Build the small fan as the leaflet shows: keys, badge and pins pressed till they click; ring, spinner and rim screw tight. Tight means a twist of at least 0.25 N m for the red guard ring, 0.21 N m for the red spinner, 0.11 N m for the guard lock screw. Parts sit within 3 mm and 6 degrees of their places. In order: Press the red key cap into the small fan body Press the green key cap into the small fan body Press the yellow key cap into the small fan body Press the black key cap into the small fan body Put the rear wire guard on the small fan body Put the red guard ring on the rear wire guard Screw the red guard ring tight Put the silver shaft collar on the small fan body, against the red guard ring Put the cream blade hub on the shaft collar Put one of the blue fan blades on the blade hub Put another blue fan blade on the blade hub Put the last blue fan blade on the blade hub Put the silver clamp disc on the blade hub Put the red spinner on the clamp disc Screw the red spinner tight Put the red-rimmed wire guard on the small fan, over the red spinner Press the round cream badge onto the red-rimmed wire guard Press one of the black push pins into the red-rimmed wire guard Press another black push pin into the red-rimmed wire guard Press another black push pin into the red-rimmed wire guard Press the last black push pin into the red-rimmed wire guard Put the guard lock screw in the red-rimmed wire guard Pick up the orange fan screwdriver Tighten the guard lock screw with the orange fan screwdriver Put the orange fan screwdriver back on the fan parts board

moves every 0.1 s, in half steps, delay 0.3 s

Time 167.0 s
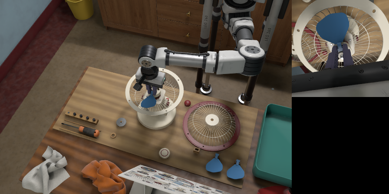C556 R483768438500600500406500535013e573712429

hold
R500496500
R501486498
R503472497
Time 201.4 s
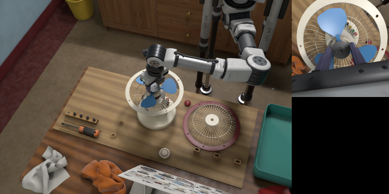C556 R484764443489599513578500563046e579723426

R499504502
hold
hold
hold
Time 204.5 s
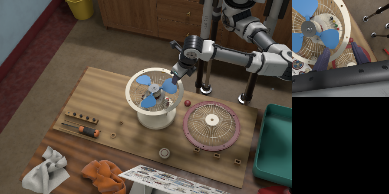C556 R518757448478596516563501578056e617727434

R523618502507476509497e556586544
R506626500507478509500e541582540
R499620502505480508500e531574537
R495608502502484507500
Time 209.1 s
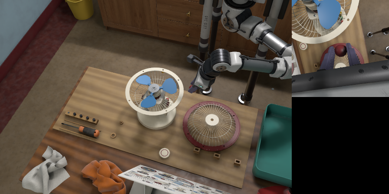C556 R523760438461591515536500593030e629736439

R377510523e393478461
R390518521e402484470
R406522517e414492479
R441524510e445502488
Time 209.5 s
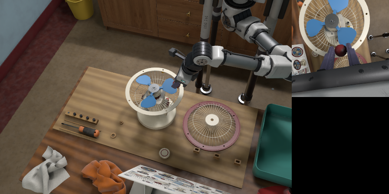C556 R501753439461591515536500593030e607727430

R471526504e479510494
R491516501
hold
hold
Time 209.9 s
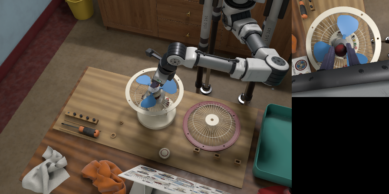C556 R484758442461591515536500593030e595727427

hold
R500504500500500500507
R502512501
R502514501
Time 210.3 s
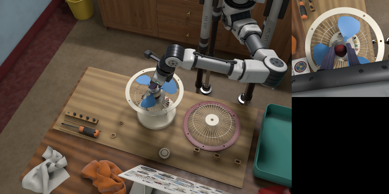C556 R484759443461591515536500593030e595727427

R500508500
R500504500
R498504499
R497506501
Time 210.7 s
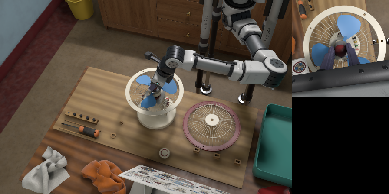C556 R484761443461591515536500593030e595729427

hold
R499504502
hold
R502504501
R503504499
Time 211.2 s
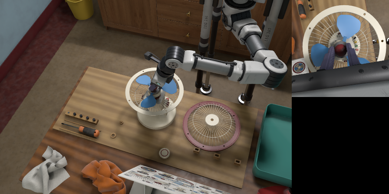C556 R484761443460591515536500593030e595729426

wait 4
R500504500
hold
hold
R500504500501516498500
R502504501501534498500
R502504501500540500500
R502504501498540499500e482514496
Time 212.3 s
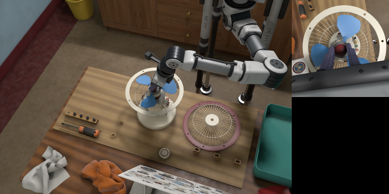C556 R484761443461591517540500592030e594730426

R500504500498540499500
R500504500498540499500
R500504500500540500500
R500504500500540500500e475508497
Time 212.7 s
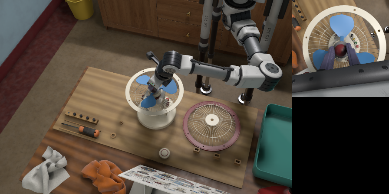C556 R484762443469591528567500574030e590733425

R501504498500540500500
R501504498500540500500
R501504498499538502500
R501504498497536501500
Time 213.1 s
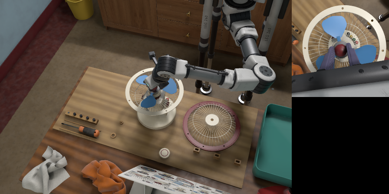C556 R485762444477591535584500555030e584735425

R501504498498524499500
Re496494500
hold
hold
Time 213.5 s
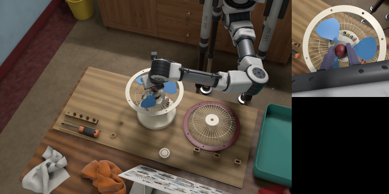C556 R485762444486591540594500533030e579737425

hold
R499502497
R499500497
R499496497
R499494497
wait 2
R499496497
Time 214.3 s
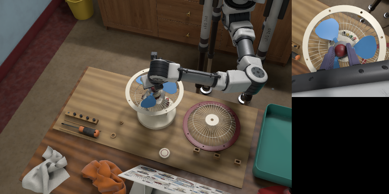C556 R485762444487591540595500532030e579736425

hold
hold
R500500500
hold
hold
hold
R500500500500500500515
R500500500500500500512
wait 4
R500500500496500499500
R499500497489500496500
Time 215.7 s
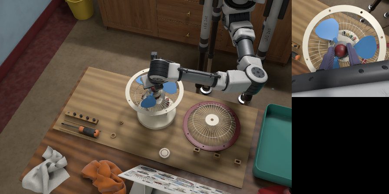C556 R485762444487591539595500532042e579736425

R499500497481500495500
R501502498473500492500
R501504496468500488500
R501504496466500488500
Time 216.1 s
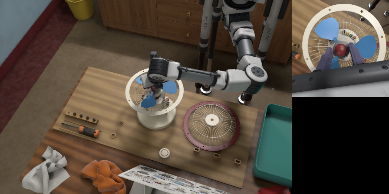C556 R485762443488593534595500533042e578733425

R501502496467500490500e482454508
R501502496474500490500
R501502498481490493500
R500502500489466496500
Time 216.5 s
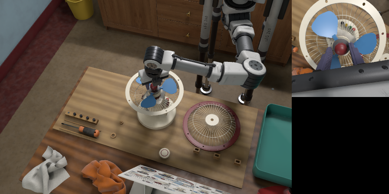C556 R485762443495599512595500532042e575724426

R500500500496438499500e502476505
R500498500500410500500
R500500500502390501500e505470508
R500500500500384500500
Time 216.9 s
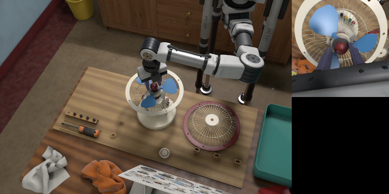C556 R485763442499600499588501548042e573719427

R500500500500384500500e505466510
R500498500500384500500
R500500500500382500500e502484505
R500500500500382500500
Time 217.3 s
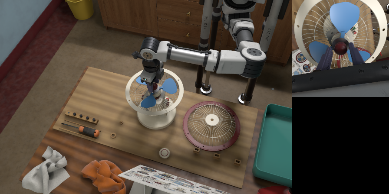C556 R485763442500600499528501596042e574712429

R500500500500382500500e499496502
R500500500500384500500e499508497
R500500500502384501500
R500500500500382500500e501502498
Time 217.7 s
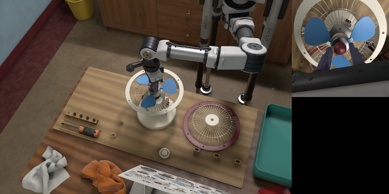C556 R485763442500600499445501583042e574709430

R500500500500382500500
R500500500500384500500e500502500
R501500498500384500500e501506498
R500500500500382500500
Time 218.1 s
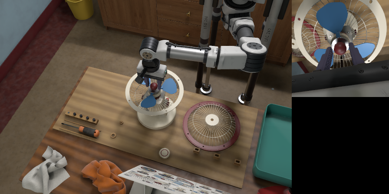C556 R485763442501600500401501512042e574710430

R499500502500390500500
R499500502500410500500
R500500500500438500497e503478510
R501500498500470500500
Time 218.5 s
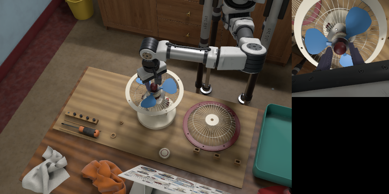C556 R485763442501600501432501426042e574708430

hold
R500498500499500502497
hold
R500500500500500500497
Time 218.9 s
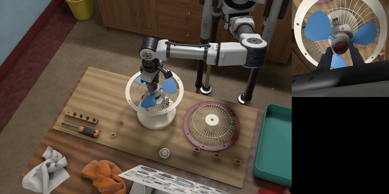C556 R485763442501600501456501410039e575705432

hold
R500500500500500500497
R500500500
R500500500500500500497
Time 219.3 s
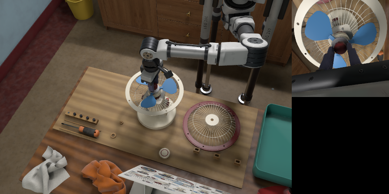C556 R485763442500600501456501410033e575705432

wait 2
R500500500500510500500
R500500500500534500497
R500500500500564500500
R500500500500594500500e495526490
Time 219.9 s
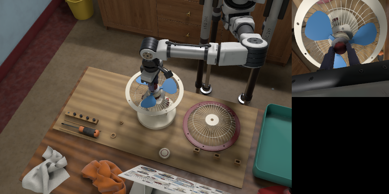C556 R485763442500600501454501411030e575706432

R498500499500612500500
R498500499500618500500
R498500499500618500500e495534490
R498500499500618500500
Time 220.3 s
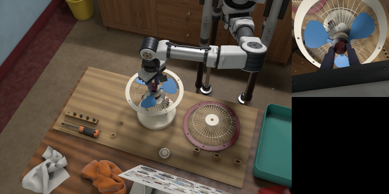C556 R485763442501600500410501456030e574711429

R498500499500620500500e494526493
R499500497500620500500
R498500499499618502500e496526494
R498500499499618502500e501508498
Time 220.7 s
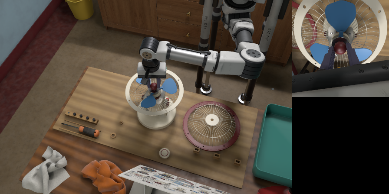C556 R485763442501600500405501530030e573718427

R496500499500620500500e501490503
R498500499500620500500
R498500499500618500500e497514497
R498500499499618502500e504492501
